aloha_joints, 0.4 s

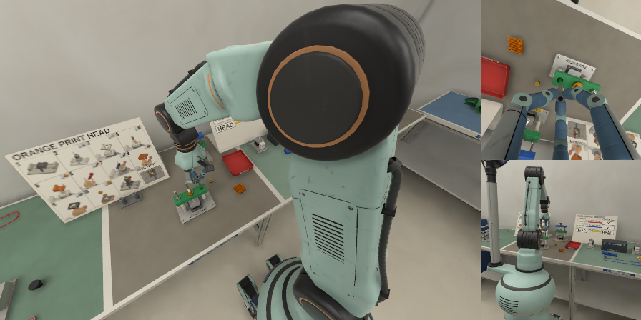R joints -17 10 105 -3 58 -61, 411 127 184, -1 0 -100, 18 98 0, 9, tips 0 -13 146, 10 6 146, -11 6 146. Torso joints 255. Base. Head -31 48. Camera 41 169 652, 57 -34 -74, -52 -86 0
[-0.298, 0.168, 1.833, -0.044, 1.006, -1.073, 0.06, 0.000, -0.013, 0.146, 0.010, 0.006, 0.146, -0.011, 0.006, 0.146, 0.255, 0.000, 0.000, 0.000, -0.541, 0.838]

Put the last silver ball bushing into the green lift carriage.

[-0.297, 0.175, 1.835, -0.044, 0.997, -1.073, 0.00, 0.000, 0.000, 0.139, -0.005, -0.002, 0.137, 0.004, -0.003, 0.137, 0.255, 0.000, 0.000, 0.000, -0.542, 0.838]
